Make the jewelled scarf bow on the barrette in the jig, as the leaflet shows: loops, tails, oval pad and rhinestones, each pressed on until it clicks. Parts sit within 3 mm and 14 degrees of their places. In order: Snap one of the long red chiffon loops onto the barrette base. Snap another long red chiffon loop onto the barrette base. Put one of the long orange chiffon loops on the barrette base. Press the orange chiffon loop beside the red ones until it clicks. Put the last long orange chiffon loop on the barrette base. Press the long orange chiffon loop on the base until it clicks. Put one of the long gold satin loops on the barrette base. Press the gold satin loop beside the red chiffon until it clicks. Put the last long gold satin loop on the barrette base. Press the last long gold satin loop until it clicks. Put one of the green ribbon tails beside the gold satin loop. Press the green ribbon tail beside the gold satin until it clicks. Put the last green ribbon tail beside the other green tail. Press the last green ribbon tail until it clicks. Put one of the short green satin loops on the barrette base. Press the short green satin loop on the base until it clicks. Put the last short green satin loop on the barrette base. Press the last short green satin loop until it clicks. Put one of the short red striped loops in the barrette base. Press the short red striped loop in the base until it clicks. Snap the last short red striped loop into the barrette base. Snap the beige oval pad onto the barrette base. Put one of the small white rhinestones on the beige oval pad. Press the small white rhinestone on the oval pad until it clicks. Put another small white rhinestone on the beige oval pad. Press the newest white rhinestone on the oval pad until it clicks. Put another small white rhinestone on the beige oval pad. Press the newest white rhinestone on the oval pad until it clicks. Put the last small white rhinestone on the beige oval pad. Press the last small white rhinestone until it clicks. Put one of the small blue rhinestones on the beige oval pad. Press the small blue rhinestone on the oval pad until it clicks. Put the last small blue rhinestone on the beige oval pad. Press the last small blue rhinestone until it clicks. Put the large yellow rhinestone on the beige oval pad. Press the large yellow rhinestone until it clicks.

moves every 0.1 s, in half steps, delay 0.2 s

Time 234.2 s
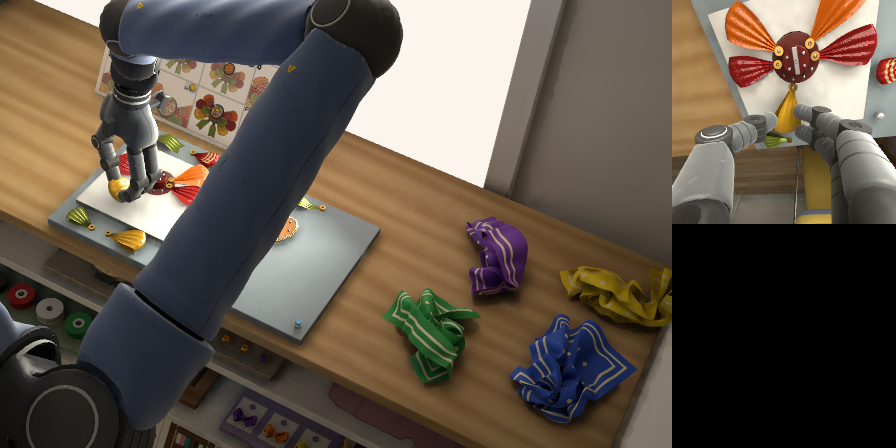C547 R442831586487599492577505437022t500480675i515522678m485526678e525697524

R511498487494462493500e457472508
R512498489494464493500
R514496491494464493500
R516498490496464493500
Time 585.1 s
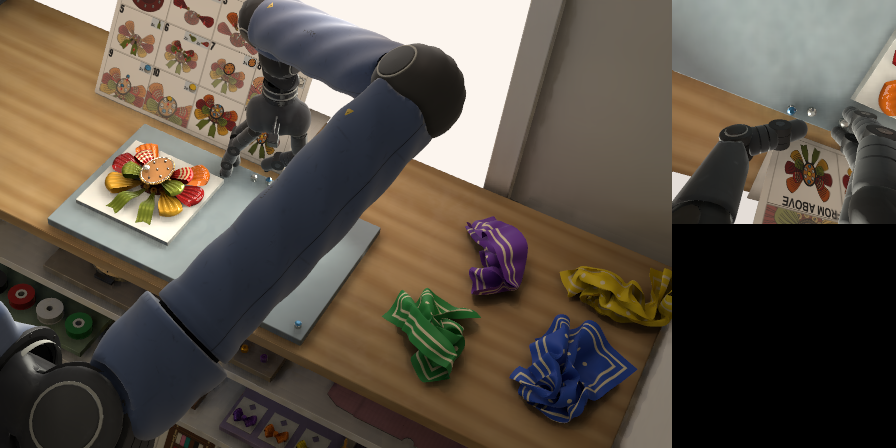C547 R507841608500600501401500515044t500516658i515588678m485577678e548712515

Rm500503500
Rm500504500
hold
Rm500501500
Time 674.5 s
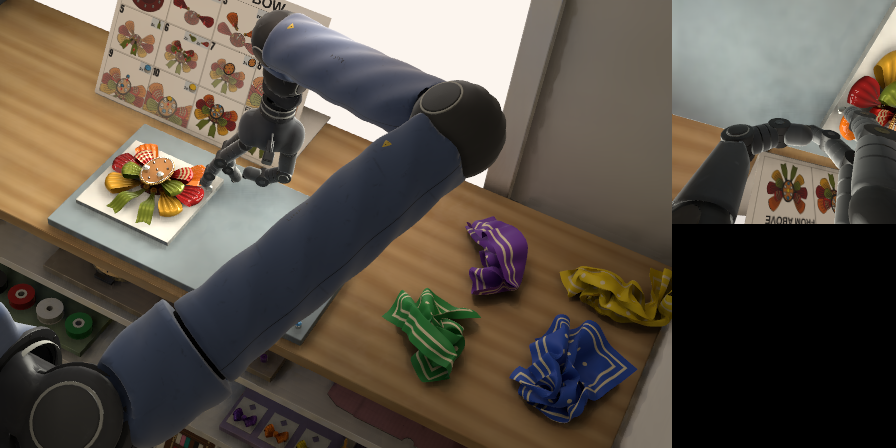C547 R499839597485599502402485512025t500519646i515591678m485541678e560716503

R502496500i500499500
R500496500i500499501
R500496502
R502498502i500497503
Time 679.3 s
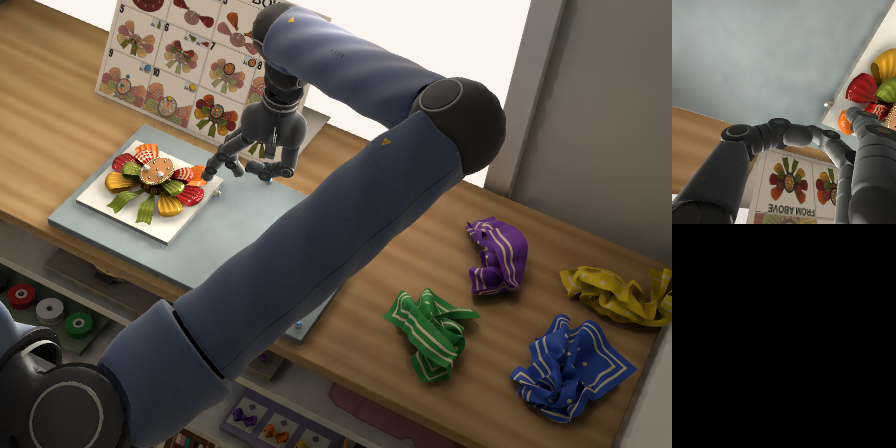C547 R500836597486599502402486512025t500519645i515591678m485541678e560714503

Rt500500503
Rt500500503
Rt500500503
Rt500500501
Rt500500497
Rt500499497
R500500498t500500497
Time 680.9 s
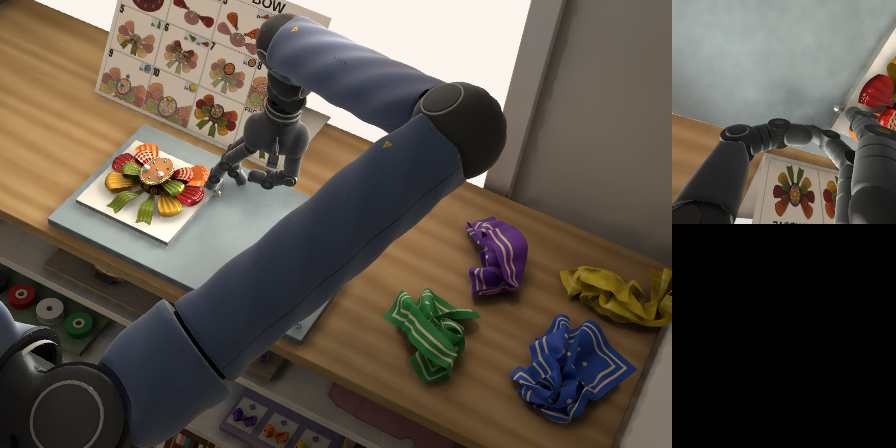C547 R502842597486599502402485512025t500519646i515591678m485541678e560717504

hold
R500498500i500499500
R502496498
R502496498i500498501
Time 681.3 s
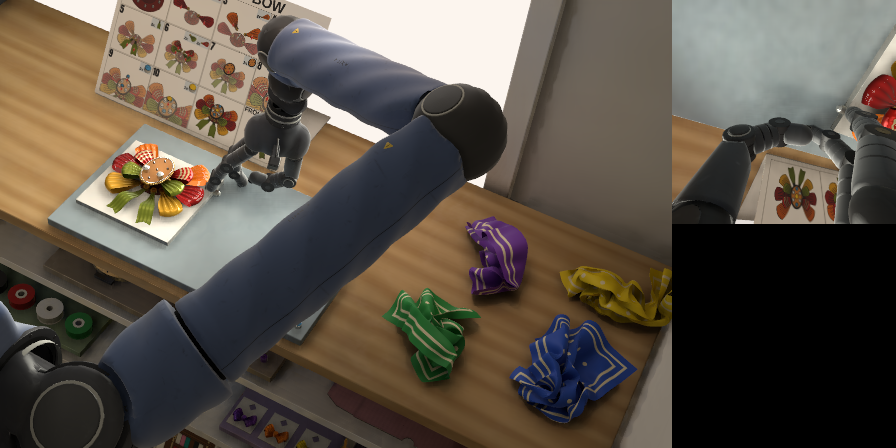C547 R502842597486599502402485512025t500519644i515591678m485541678e561717504

R502496498i500497501
R502496498t500500501i500496502
R501496496
R501496496t500500502
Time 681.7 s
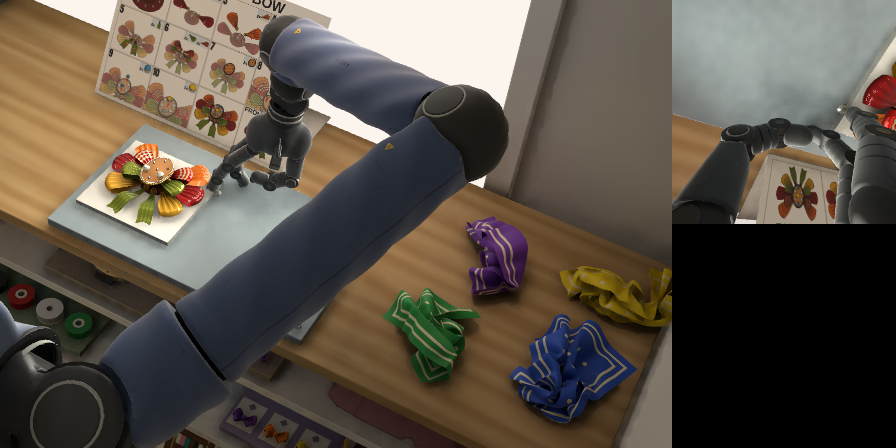C547 R503842597485599502402485512024t500519644i515591678m485541678e561717503

R502498498t500500502
R502498498t500500501i500499500
Rt500500498i500502499
R500496498i500504498
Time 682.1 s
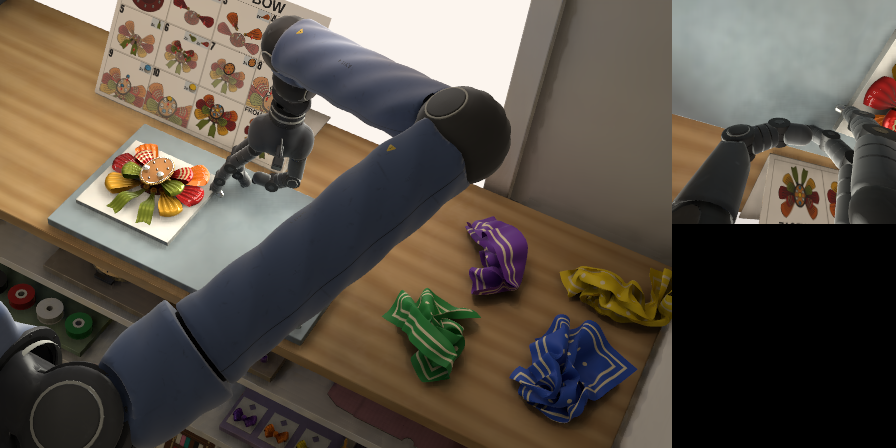C547 R504841597485599502402485512023t500519646i515588679m485541678e562717502

Ri500503499
Rt500500499i500501500
hold
hold
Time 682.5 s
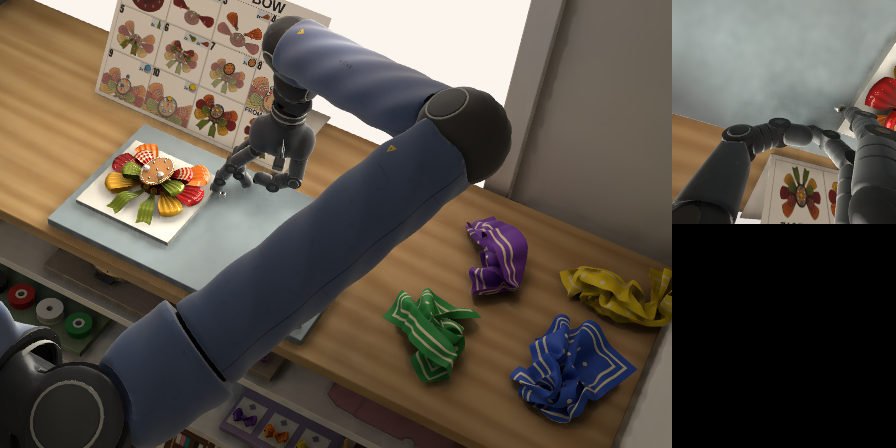C547 R504841596486599502402485512025t500519644i515591678m485541678e562717502

Rt500500501
Rt500500502
hold
Rt500500502
hold
Rt500500498
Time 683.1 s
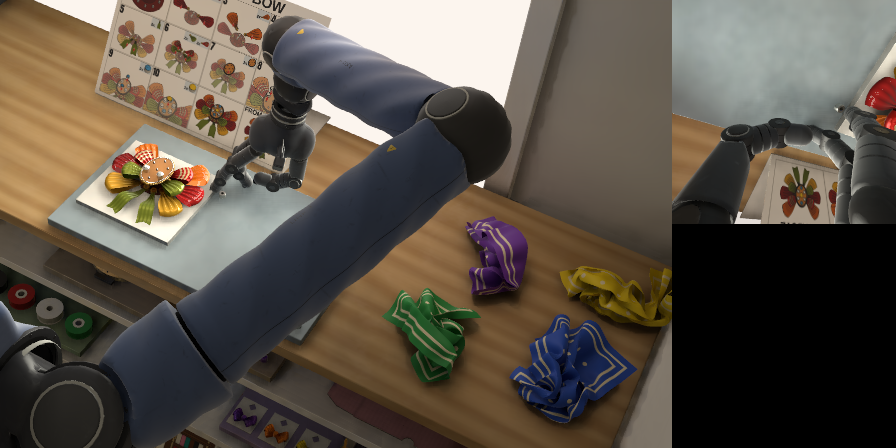C547 R504841596486599502402485512024t500519646i515591678m485541678e562717502

R498498500
R498500500
hold
R500500498
hold
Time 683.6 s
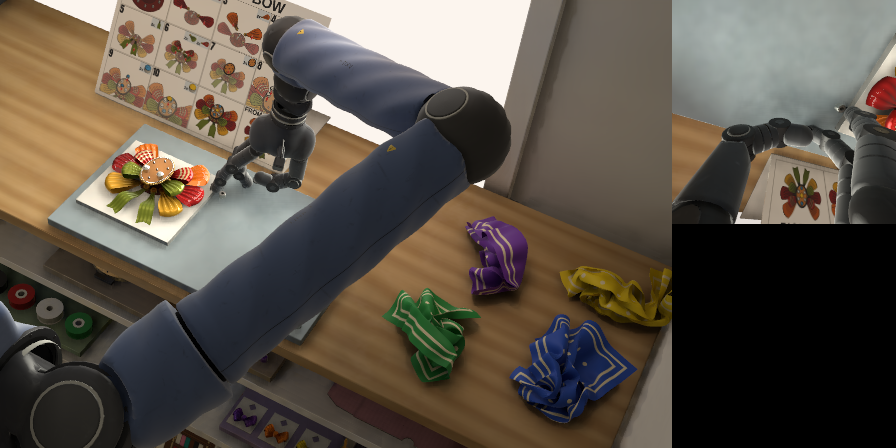C547 R504842597486599502402485512024t500519644i515591678m485541678e562717502

R500498498t500500501
R502496498t500500502
hold
R502496498t500500502
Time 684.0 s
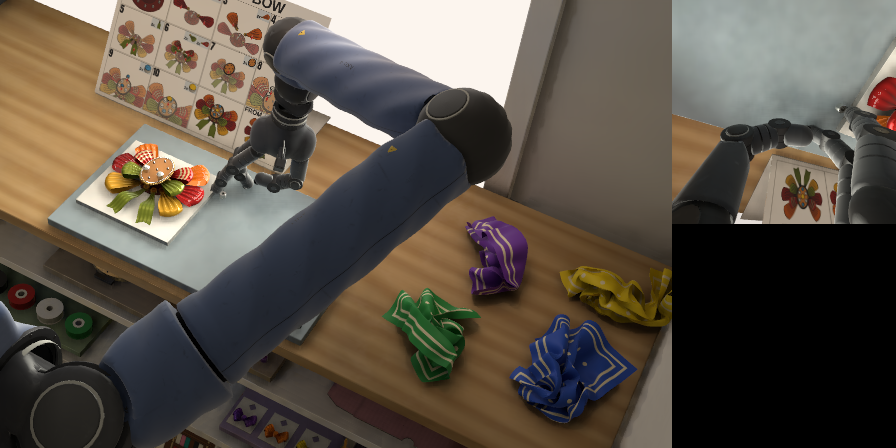C547 R505842596486599502402485512024t500519645i515591678m485541678e562717502

R502496498t500499502
R502494498
R501496496t500500498
R501496496t500500497
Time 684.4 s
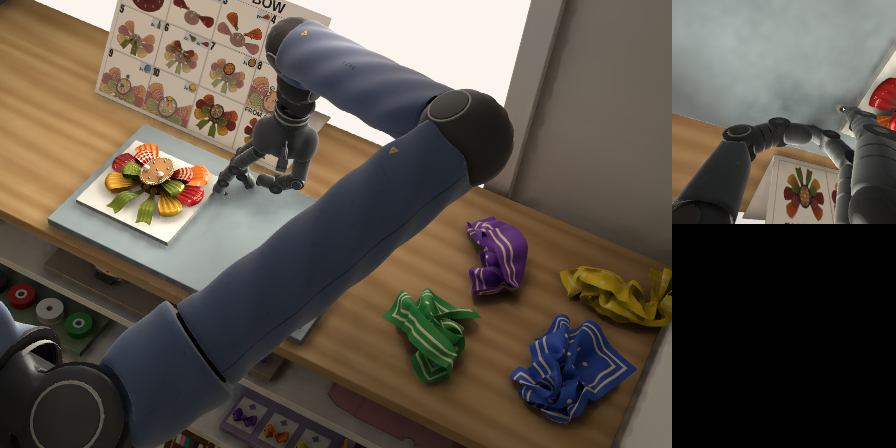C547 R506841596486599502402485512025t500518647i515591678m485541678e563717501

Rt500500497
R502496498
hold
R502498498
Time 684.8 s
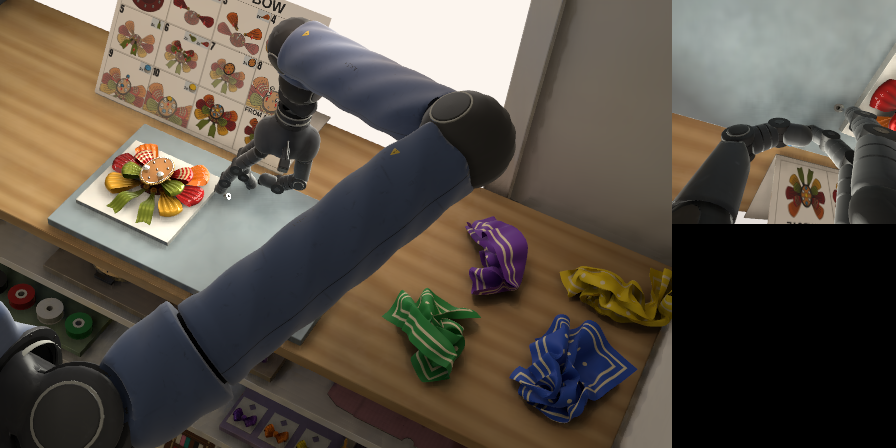C547 R506841595486599502402485512025t500519644i515591678m485541678e563717500

R501498496t500500501
R501498496
R502496498t500500502
R502498498t500500502
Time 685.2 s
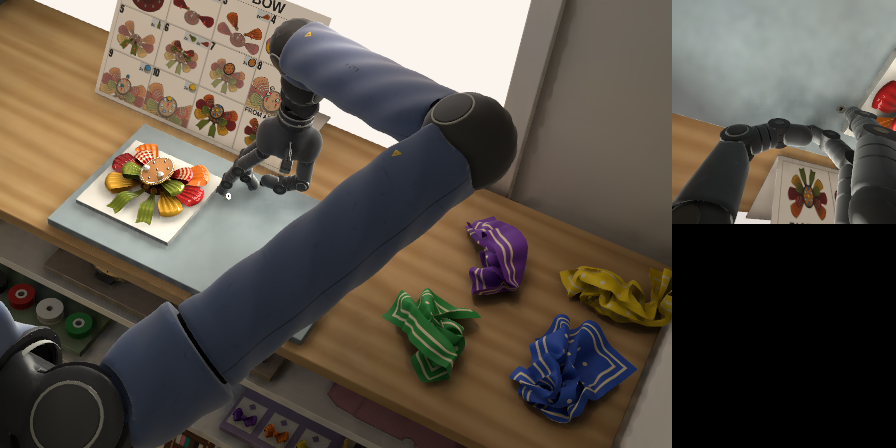C547 R507841595486599502402485512025t500519645i515591678m485541678e564717500

R503498497t500500503
R503498497t500500501
R502496498t500500498
R499496496i500499499
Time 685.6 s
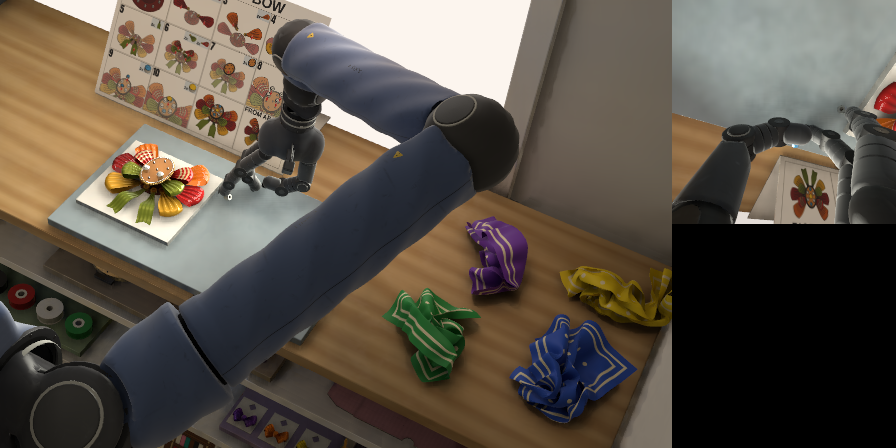C547 R508841595486599502402485512025t500518647i515591678m485541678e564717499

Rt500500497
R494494501
R491492504i500501500e492494508
R489492505t500500501
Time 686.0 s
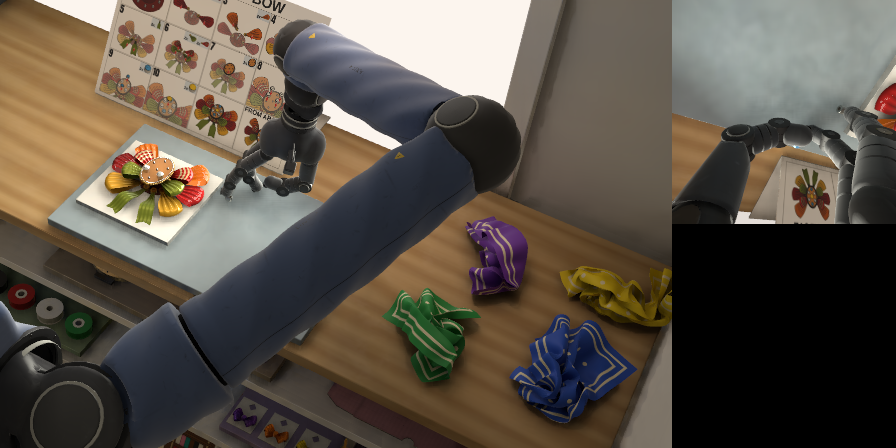C547 R508841594486599502402485512024t500519644i515589678m485541678e564717499

R488492503
R492494502t500500502
Rt500500502
Rt500500502
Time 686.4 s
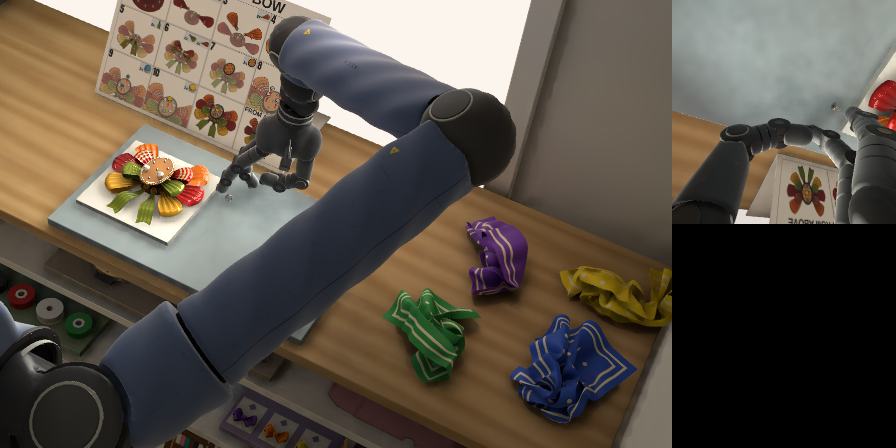C547 R507840595486599502402486512024t500519645i515591678m485541678e563716500

Rt500500501
Rt500500498
hold
Rt500500497
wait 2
Rt500500501
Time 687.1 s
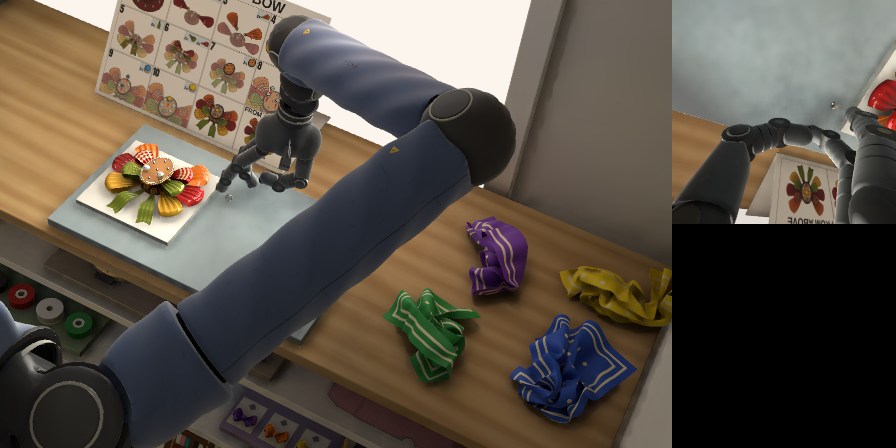C547 R507840595486599502402485512024t500519643i515590678m485541678e563716500

R498500498
R496504501t500500502
R494508501t500500502
R494510501t500500502
R496510501
R498508500t500500498
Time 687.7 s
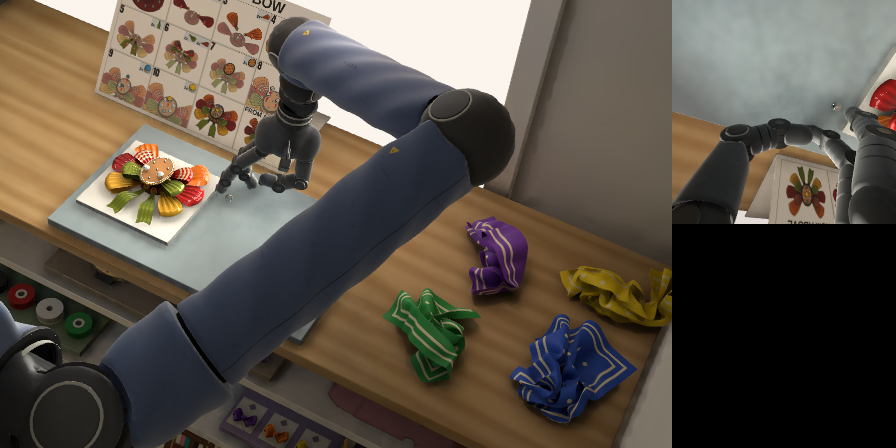C547 R506842596486599502402486512024t500519646i515590678m485541678e563717501

R500508500m500500501
R500508500t500500497
R500508498m500498502
R500506498m500497503
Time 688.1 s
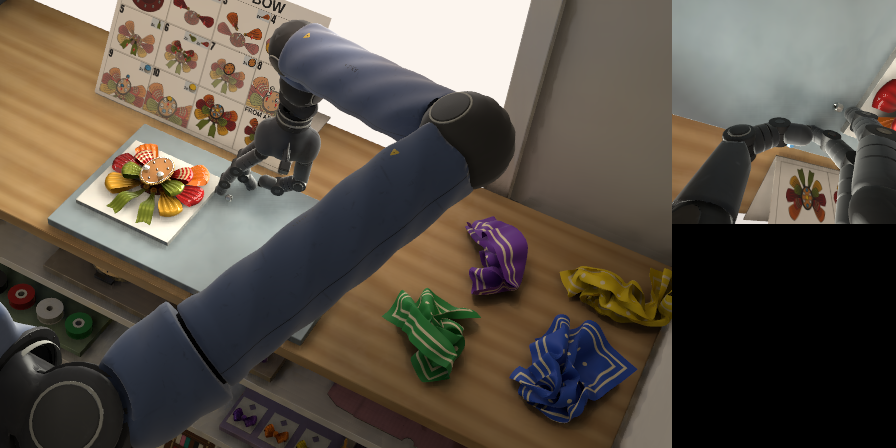C547 R506842596485599503402485511025t500519644i515590678m485542677e563718501

R500506498t500500501m500496503
R500504498m500494502
R499506496t500500502m500493501
R501506496t500499502
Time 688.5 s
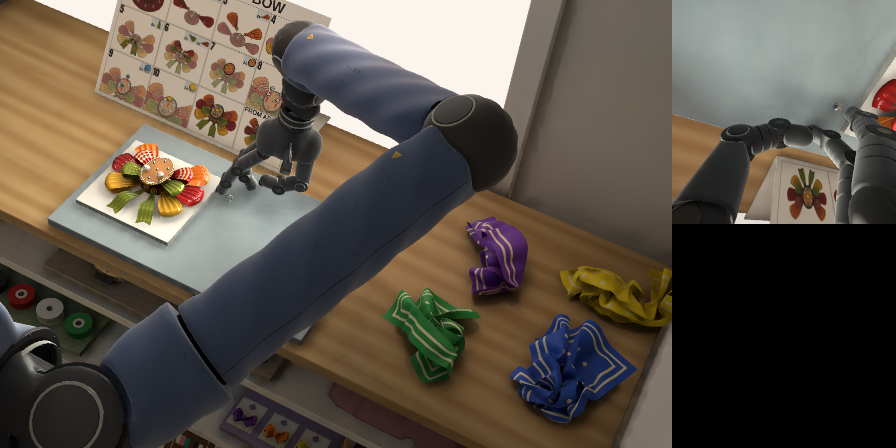C547 R507842596484599503402484511025t500519644i515590678m485542679e564718500

R501504496t500499502
R501504496t500500501
R501502496t500500498
Rt500500497
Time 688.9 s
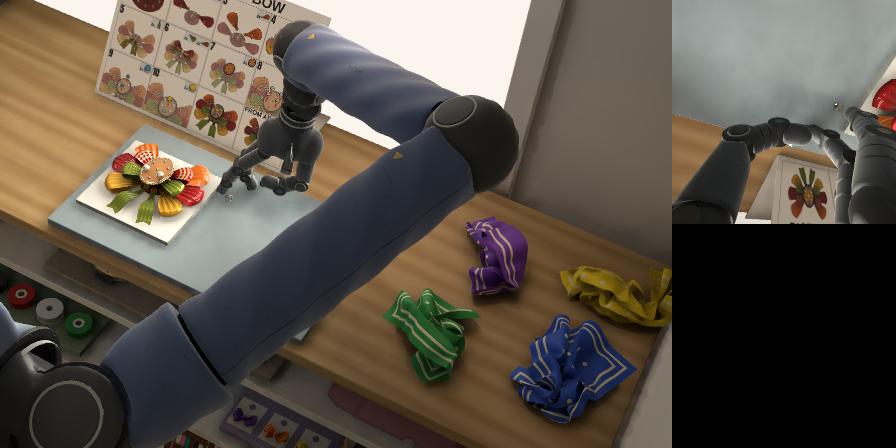C547 R507842595484599503402484512026t500519646i515590678m485543680e564718499

R501502496m500492500
R503500495m500493500
R503500495
R503500495m500493500
R503500495t500500501
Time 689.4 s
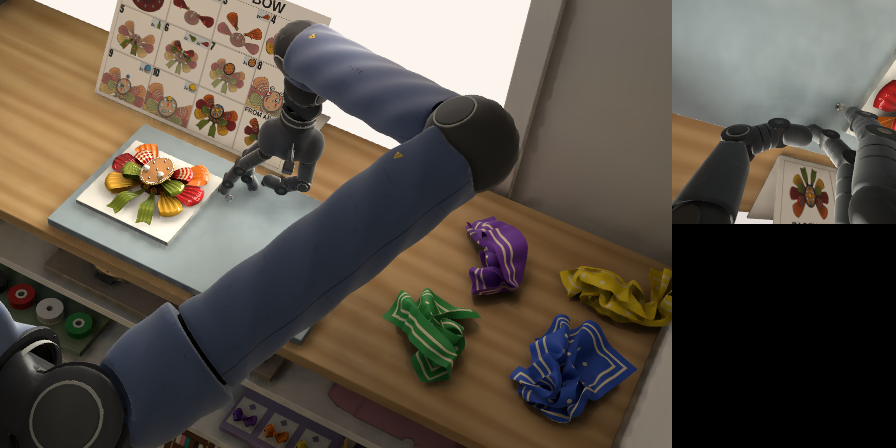C547 R508842595485599503402484512026t500518643i515590678m485542681e564718499

R503500495
R503500495t500500502m500494500
R503500495t500500502
R503500495t500500502m500494500
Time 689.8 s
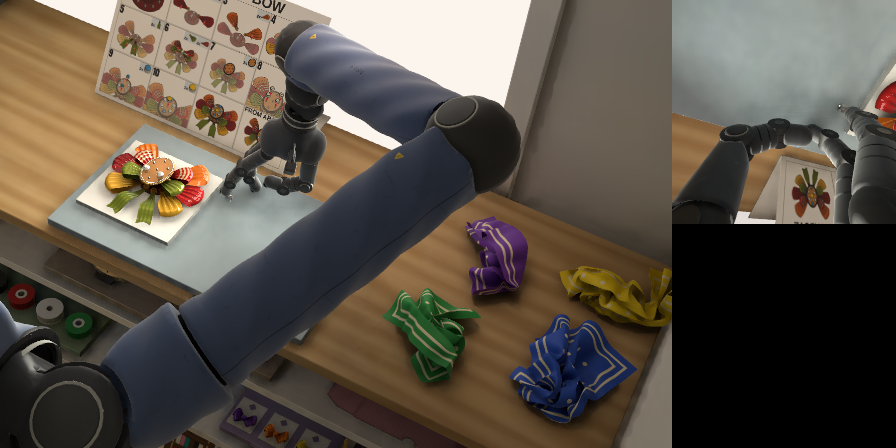C547 R509841595485599503402485512025t500519645i515590678m485541681e564717499

hold
R502498498t500500497m500494500
R502496498t500500497
R498494498m500495500
